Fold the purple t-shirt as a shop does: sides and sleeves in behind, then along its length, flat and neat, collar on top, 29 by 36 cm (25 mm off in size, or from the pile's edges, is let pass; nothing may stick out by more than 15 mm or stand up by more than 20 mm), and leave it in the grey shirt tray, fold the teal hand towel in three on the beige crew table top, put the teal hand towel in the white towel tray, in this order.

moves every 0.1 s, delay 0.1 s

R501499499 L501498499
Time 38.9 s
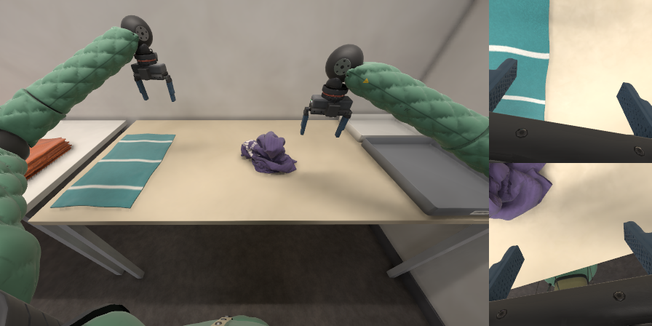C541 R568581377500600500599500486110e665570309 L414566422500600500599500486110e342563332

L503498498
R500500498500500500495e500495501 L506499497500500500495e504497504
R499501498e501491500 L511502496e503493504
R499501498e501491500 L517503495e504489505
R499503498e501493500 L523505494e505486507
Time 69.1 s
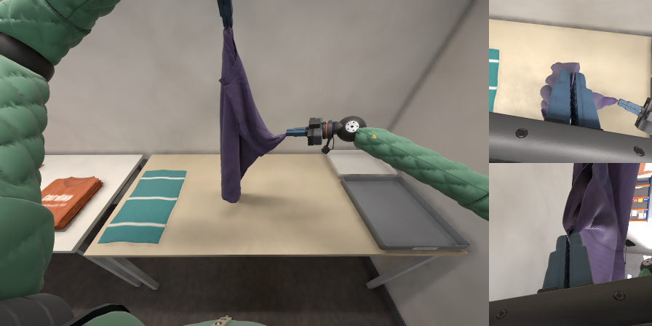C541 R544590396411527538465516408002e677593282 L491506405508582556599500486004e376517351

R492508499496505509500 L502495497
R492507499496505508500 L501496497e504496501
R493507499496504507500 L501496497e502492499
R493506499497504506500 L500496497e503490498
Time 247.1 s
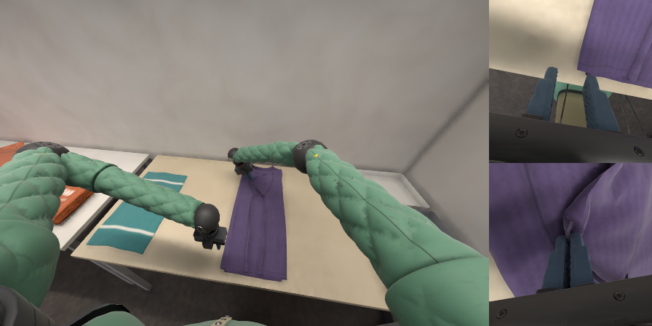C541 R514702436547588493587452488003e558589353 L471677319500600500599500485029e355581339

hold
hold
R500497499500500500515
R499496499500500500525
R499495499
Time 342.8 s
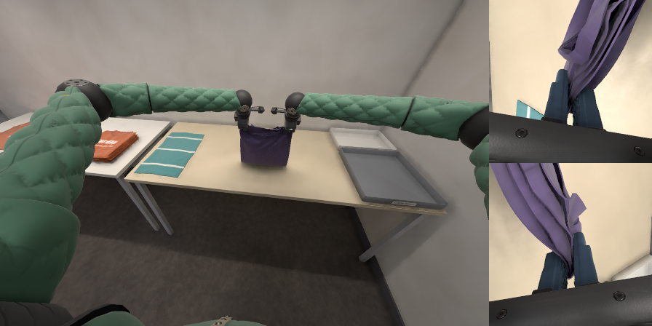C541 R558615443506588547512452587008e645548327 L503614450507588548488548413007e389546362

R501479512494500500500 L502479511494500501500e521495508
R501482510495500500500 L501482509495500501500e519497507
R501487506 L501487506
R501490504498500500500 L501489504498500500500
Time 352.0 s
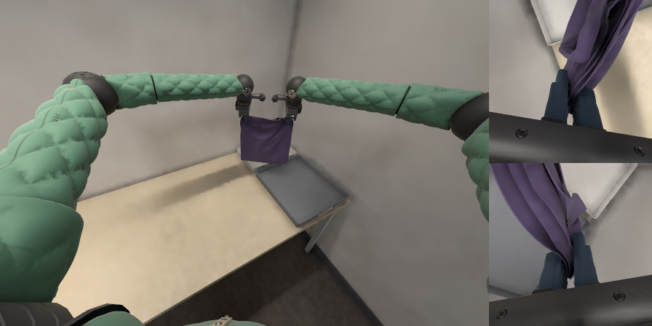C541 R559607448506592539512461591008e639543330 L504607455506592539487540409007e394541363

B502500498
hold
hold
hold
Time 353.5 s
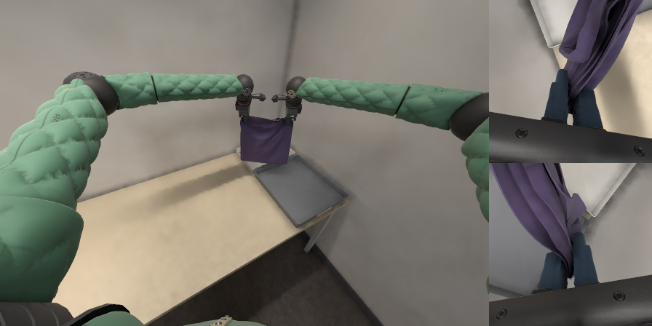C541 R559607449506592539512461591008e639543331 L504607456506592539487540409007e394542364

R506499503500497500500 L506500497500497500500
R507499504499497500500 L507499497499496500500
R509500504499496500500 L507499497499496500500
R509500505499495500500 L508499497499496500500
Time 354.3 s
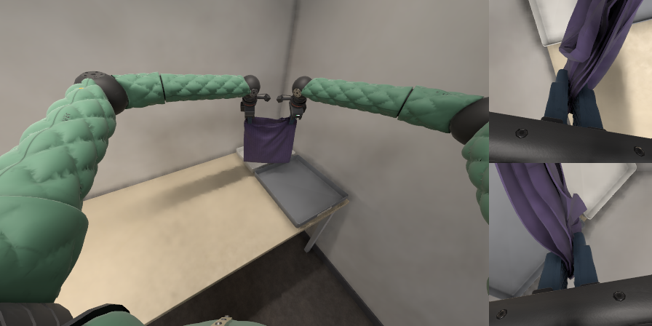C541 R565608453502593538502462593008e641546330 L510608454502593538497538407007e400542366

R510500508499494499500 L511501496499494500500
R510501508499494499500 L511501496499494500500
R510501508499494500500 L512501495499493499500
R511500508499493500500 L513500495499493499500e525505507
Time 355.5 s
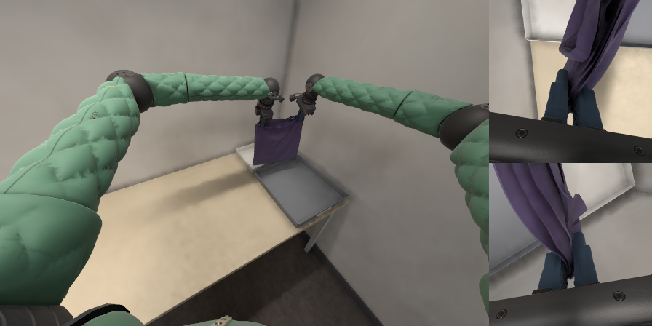C541 R579611465492594532475467591008e639551331 L525611450493594533524534409007e418542370

R508499508499494500500e480507514 L512500496499494499500
R507499507499494500500 L512500496499494499500
R506499506500494499500 L511500496499494500500e527506504
R507499506500494499500 L510499496499494500500
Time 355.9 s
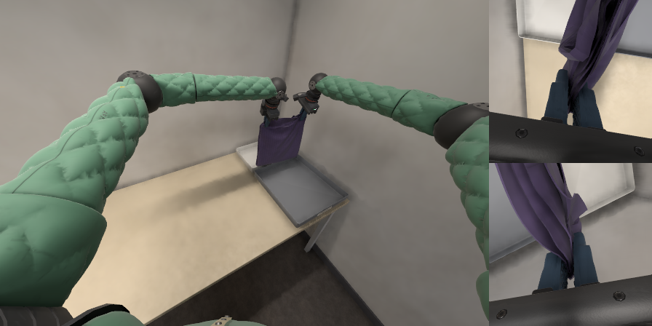C541 R583611469490595530467469589008e636551333 L531611449491595530532532411007e424542371

R507500505499495500500 L510499496499495500500
R506500504499495500500 L509501497499495500500
R505499505499496499500 L509500498500496500500
R504499504500496499500 L508500498500496499500
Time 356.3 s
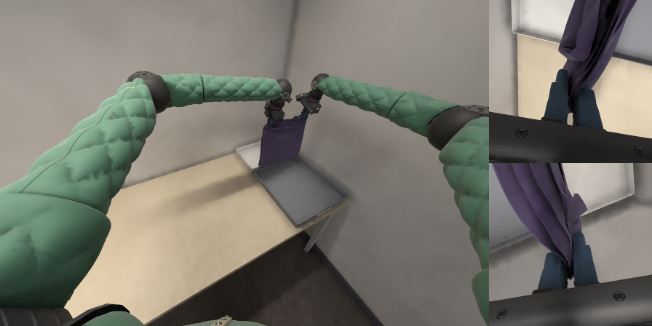C541 R586613472488595528461470587008e634553334 L535612448488595528539531413007e430543372

R503499503500496500500 L505499497500496499500
R502498502500497500500 L504498497
L502498498500499500500
L500498499
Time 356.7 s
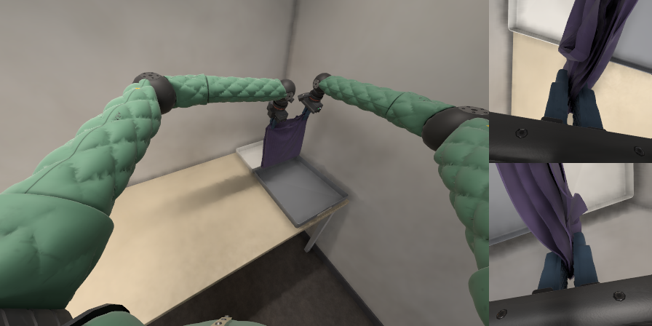C541 R588613474486595527456470585008e632554335 L538613448487595527543530415007e433544372

R499498498
hold
hold
hold
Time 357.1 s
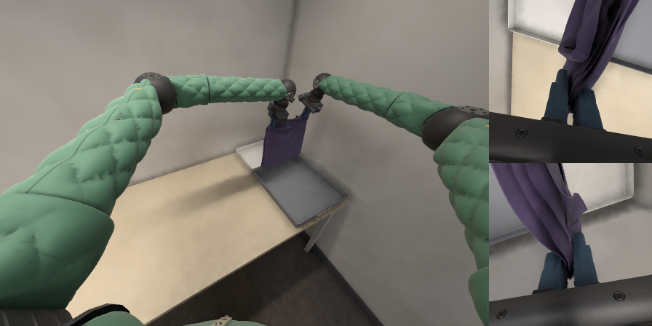C541 R588613474487595527456470585008e632554335 L539613448487595527543530415007e434544372

hold
L498497498
hold
hold
L498498499
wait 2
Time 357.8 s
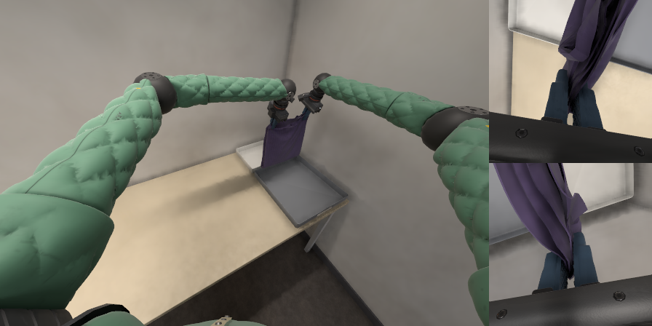C541 R588613474487595527456470585008e632554335 L539613448487595527543530415007e433544372

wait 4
R499501499 L499501498
R499504499 L499505498
R499510498 L499512499
R499514498 L499516499
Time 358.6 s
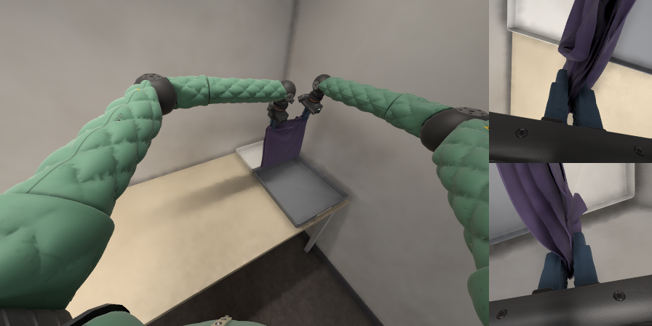C541 R588615474487595527456470585008e632555336 L539615448487595527543530415007e434544372

R499518498 L500520498
R499520497 L500521498e515516502
R499519497 L500520498
R500518497 L500517497
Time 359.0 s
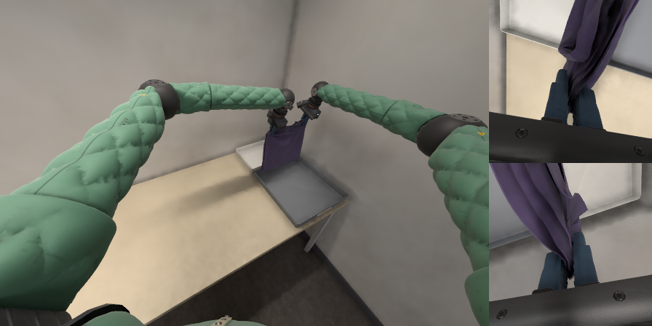C541 R588623473487595526456470585008e632559335 L539623448487595527543530415007e435548372

R500514496 L501515495
R501513493e488512507 L501514494
R503512490 L502513492
R504511489 L503512489
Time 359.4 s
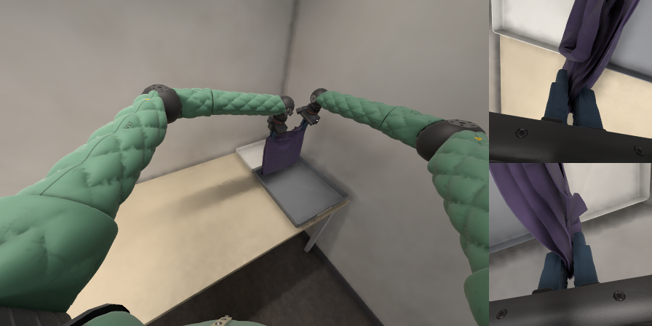C541 R589630472487595527456470585008e634562335 L540630446487595527543530415007e435552373

R505512487 L505512487
R506512487 L506513486
R506513486 L506514486
R505514485500499500500 L506515486
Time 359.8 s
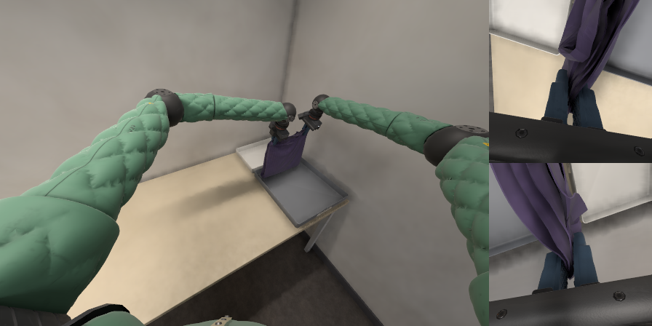C541 R592636467487595527456470585008e638565332 L543636441487595527543530415007e436555373

R506514485 L506515485e516513501
R507515484501500500500e502512497 L507515483501499500500
R507515482501500501500 L507515482
R508514482501500501500 L508515482501500501500
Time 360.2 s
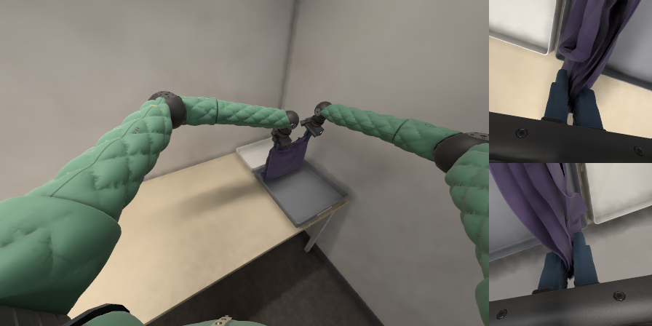C541 R595643461486595528456469584008e644568327 L545643436487595528544531416007e438557373

R508517481501500501500 L508517482501500501500
R508516482502500501500 L508517482502500501500
R508516482 L507517482
R507515483502500501500 L507516482502500501500
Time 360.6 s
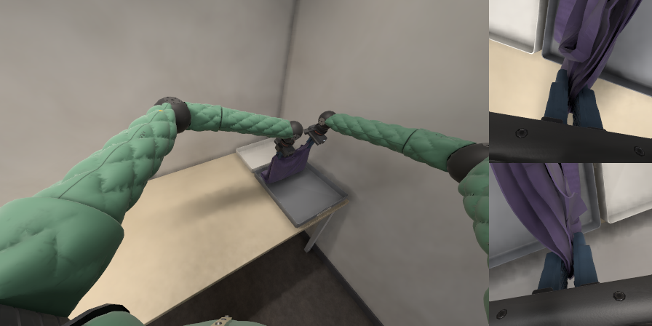C541 R598651455485594529456467584008e650571321 L549651429485594530543534416007e441561373

R507516482e504513494 L507515483
R508516483502500501500e504512494 L507516483502500501500
R507515483e504511493 L507516483
R507515483502499501500 L507516483502500501500
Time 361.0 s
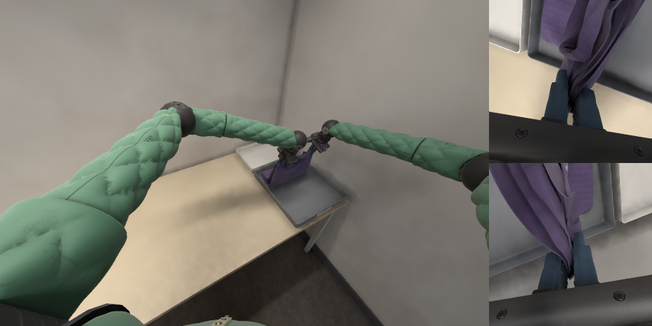C541 R602658448484593532457464583008e656574316 L552658422484593532543536417007e444565373

R506516483502499501500 L507516483502500501500
R508516483502500501500 L507516483503500501500
R507515484502500501500 L507516484
R508516483503500501500 L507517483502500501500e518515497
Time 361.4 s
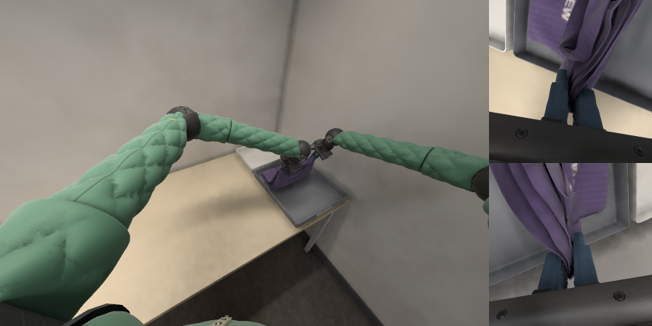C541 R605665442482592534457461582008e661577310 L556665416483592535542539418007e447568373

R506516483 L507516484502500501500e520513497
R507515484502500501500 L508516484503500501500
R506515484502500501500 L507516484
R507516484502500501500 L506516484502500501500
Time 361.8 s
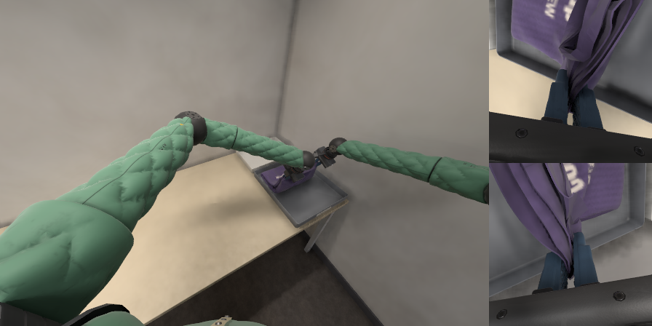C541 R608673435480591537458458580008e665580304 L559673410481590538542543420007e452572372

R508516483502500501500 L507517483502500501500
R507518482502500501500e502511494 L508518483502500501500
R508520481502500501500 L508519482502500501500
R509519481502500501500 L508520481502500501500e522517494
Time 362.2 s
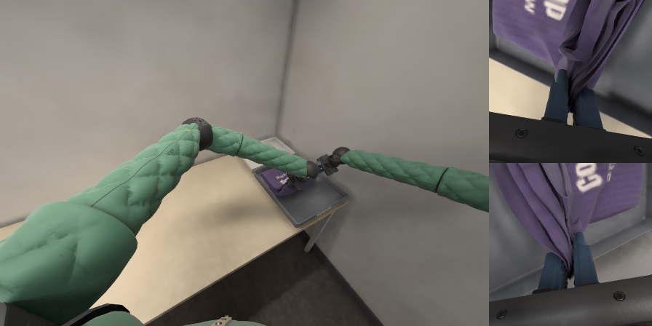C541 R611681429479589540459455579008e668584298 L562681403480589540541545421007e457577371

R508517482502500501500 L508518482502500501500
R507517483502500501500 L507517484502500500500
R504511488 L505512488
R502508491 L502508491501500500500
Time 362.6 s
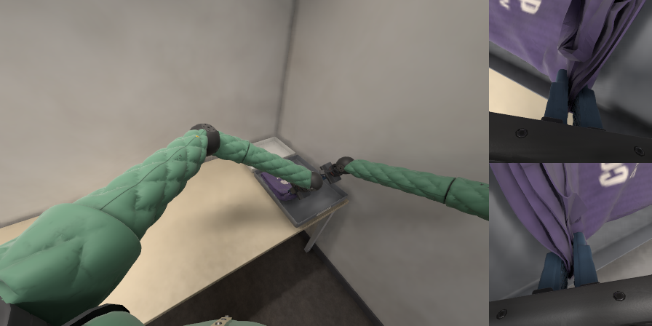C541 R615689422478588542459452578008e671586292 L566689397479588543540548422007e463582370

L500503495
hold
hold
hold
R500498498
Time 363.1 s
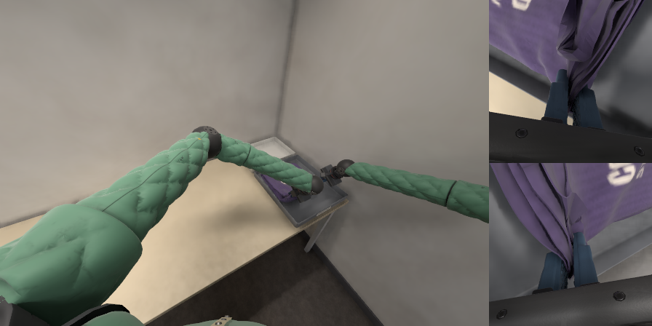C541 R616690421478588542459452578008e672587291 L566691395479588543540548422007e464584369

hold
R499498498
R498497498
hold
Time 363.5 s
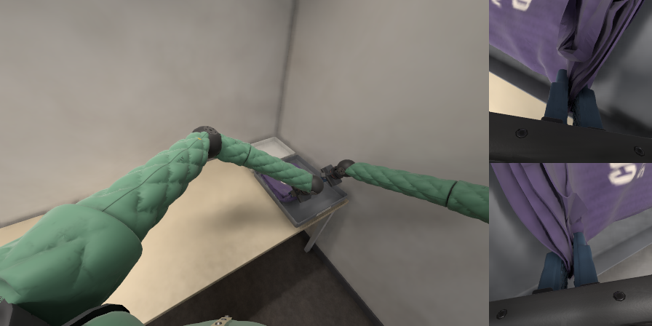C541 R616690421478588542459452578008e672587291 L566691395479588543540548422007e464584369

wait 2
R500500498501500500500 L500500497
R500502496 L501502495
R502505493501500500500 L502505493501500501500
R502507491 L503507491
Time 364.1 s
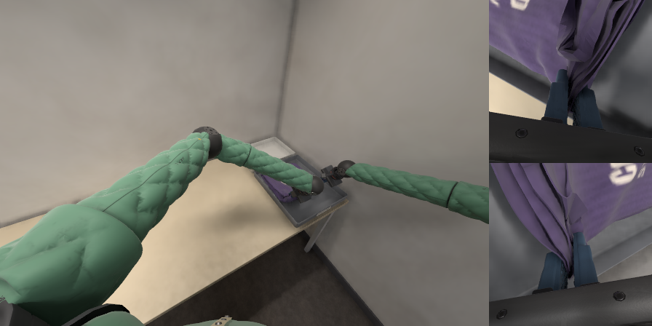C541 R616691420478588543459452578008e673588290 L567691395479588543540548422007e465585369

R504510489501500500500 L505509489501500500500
R503511489502500501500 L505510488501499500500
R503510489 L504509488
R503508490 L504508489502500501500e516509494
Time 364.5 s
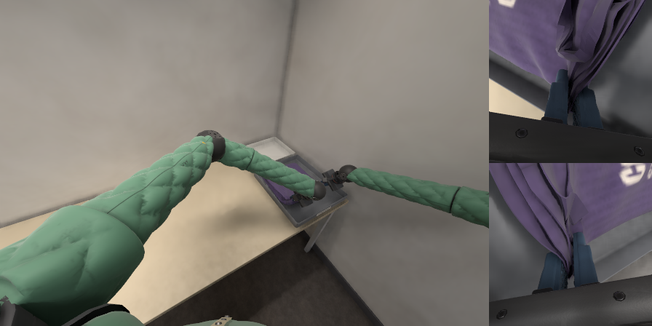C541 R618695417477587544460450577008e674590287 L569696391478587544540550423007e468588368

R503506490501499500500 L504506491
R503506490e498504501 L504506491
R503504491501500500500 L502505492
R502503492 L502504492501500500500
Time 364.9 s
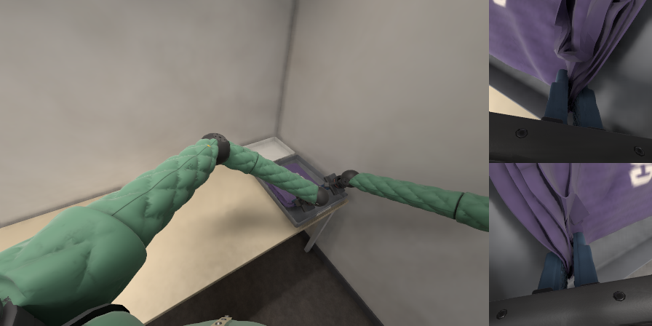C541 R619699413476586545460449576008e675591284 L571699387477586546540551424007e472590366

R502505491501500500500 L502504492
R502503493 L503503492
R502501494 L502502494
R501500495500500500500 L501501496
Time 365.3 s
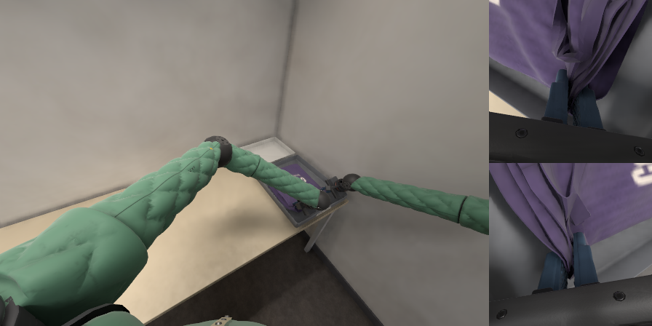C541 R621701411476585546460448575008e676591282 L572701385477585547539552424007e474592365

hold
hold
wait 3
R498498499
hold
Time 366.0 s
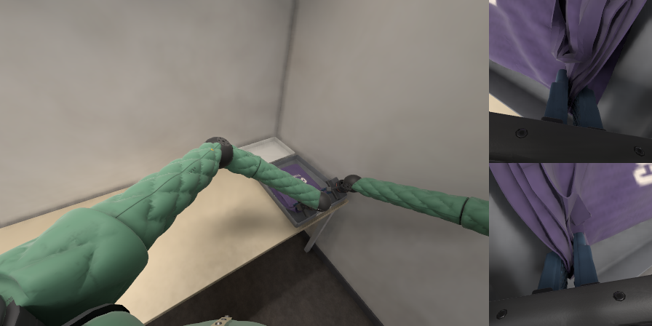C541 R621702410476585546460448575008e676591282 L572702384477585547539552424007e474593365

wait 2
R498498499500500500504 L499498499501500500505
R497498500500500500516 L498497500501500500517
R497497501 L498496501500500500500
R497495501 L498496502
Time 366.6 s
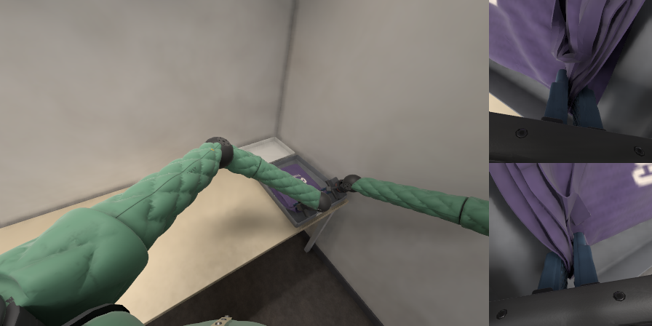C541 R621702410476585546460448575014e676591282 L572702384477585547539553425013e474592365

R498494499 L499495500
R499493497 L500494497
R501492494 L501492494
R502490493 L502491493
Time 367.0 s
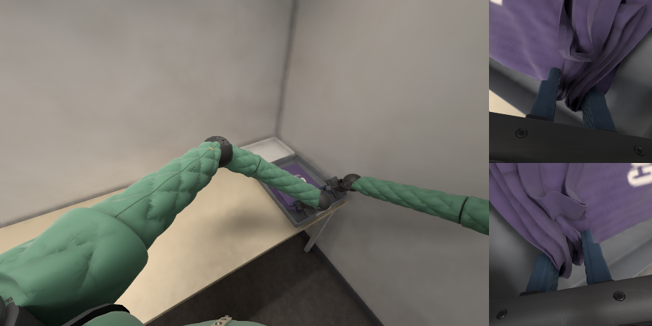C541 R621701410476585546460448575024e676591282 L572701384477585547539552425024e474592365

R503489491500500500505 L503489492500500500505
R503488491500500500503 L503489491500500500503
R503487491 L503488490
R503486491500500500503 L502487490e508495499
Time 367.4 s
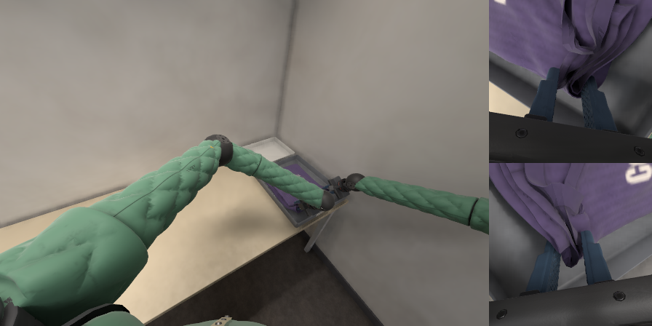C541 R622697407476585546460448575025e679589278 L574697382477585547539552424029e474590366

R502486492 L502486492
R501486492 L502486493
R502485493 L502485493
R502482493499500499500 L502483494499500499500
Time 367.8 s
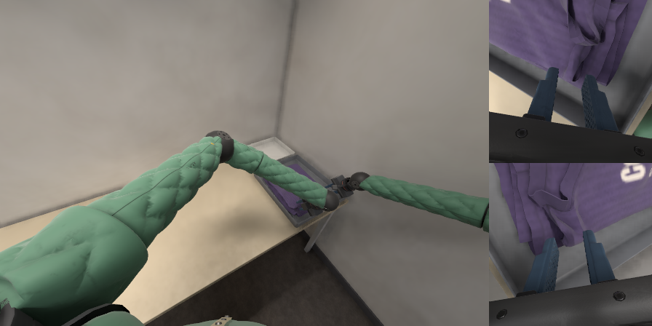C541 R624692404476585546460448575028e681586275 L575692378477585547539552425027e475587366

R500479494498500498500 L502480494498500499500
R501477494497500498500e501489503 L501477494497500498500
R501476493496500498500 L501476493496500498500
R502475493495500498500 L502475493495500498500
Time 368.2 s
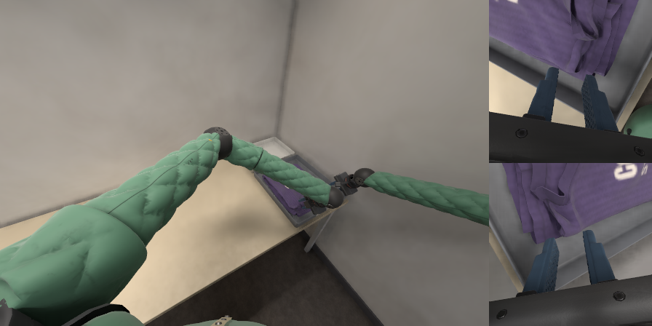C541 R625685402477587544459450577028e683582272 L576685376478587545540550423027e474583367

R501476493495500498500 L502476493495500498500e498491502
R501476494496500498500 L501477495496500498500
R501478495496500497500 L501478495496500498500
R501481496496500498500 L501482495496500498500
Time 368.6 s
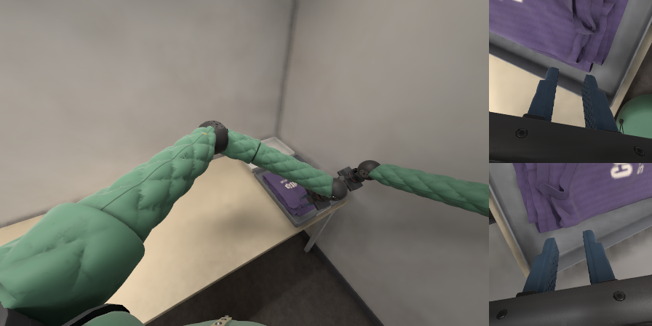C541 R626675400480590539458456580028e684577270 L577675374481590539541544420027e471578369

R500486497497500499500 L500486497
R500491497498500499500 L499491497499500499500
R499494498
hold
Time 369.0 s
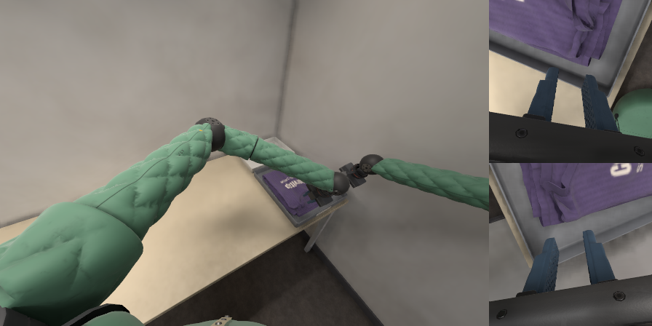C541 R627670399482592535457461581028e685575270 L578670373483592536542540418027e469576370

hold
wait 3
R498498500 L499498499
hold
hold
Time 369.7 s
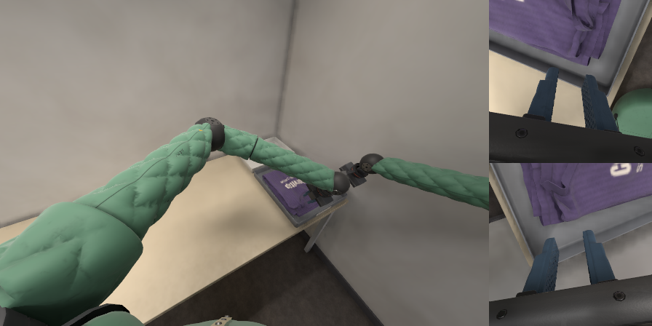C541 R627669399482592535457461581028e685574270 L578669373483592536542540418027e469576370

hold
R498505501498500499503 L497506502497500499504
R496513505495500497506 L496513506495500497507
R494521508493500496500 L494521510493500496500
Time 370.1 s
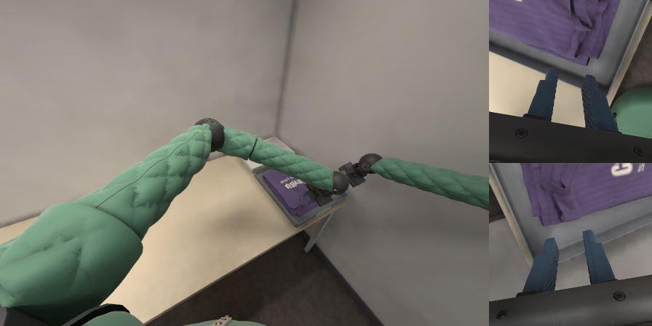C541 R626671400483593533457463582034e684575272 L577671374483593533543537418029e468577370

R494525511492500495503e481511537 L493525512492500495503
R494528511491500495500e478512540 L493529512491500495500
R494529511490500494504e475514542 L493529512490500495504
R494528510490500494500e474516540 L494529511490500495500
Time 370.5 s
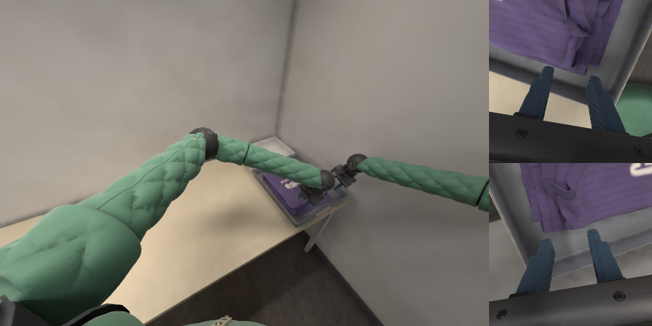C541 R625682404489597521455476586041e679578283 L575683378489597522545524414041e462586369

R495526509491500495503e474516537 L494525510491500495503
R495521508493500496500 L494522509493500495500
R496516506494500496500 L495516506495500496500
R497509503 L497509503497500498500
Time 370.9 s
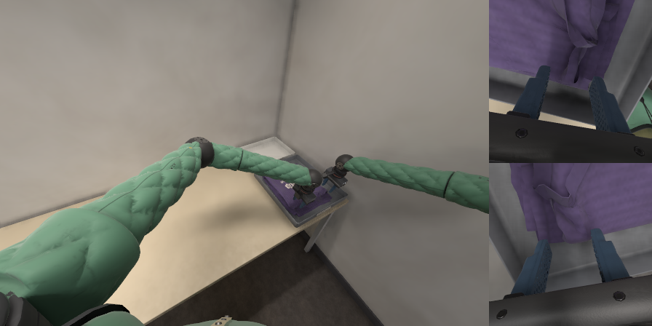C541 R623693408495599509454489588044e671582295 L573693382496599510546511412044e457595368

R498502500
hold
hold
R499503499 L499503499e507505497
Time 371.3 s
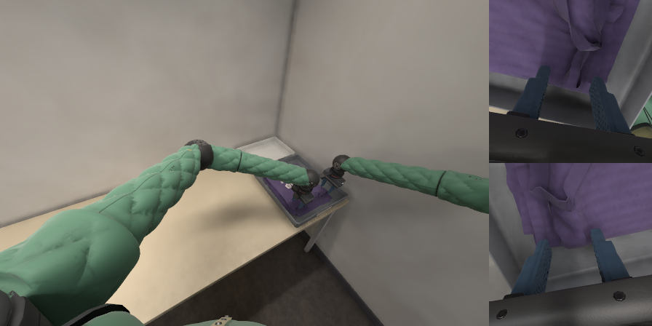C541 R623695409497600507453492588044e669584298 L573695383497600508546509412044e456597367

R500508499 L498509500e508508496
R500515499 L498515500e510511495
R500517499 L499517499e510514494
R500516498 L500515499e510513494
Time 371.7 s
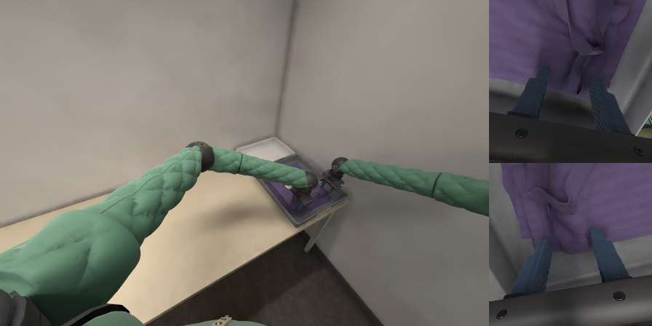C541 R623700409497600507453492588044e668585299 L573700383497600508546509412044e457599367

R500511498 L499511499e509511495
R499504499 L499505499
hold
L499498499
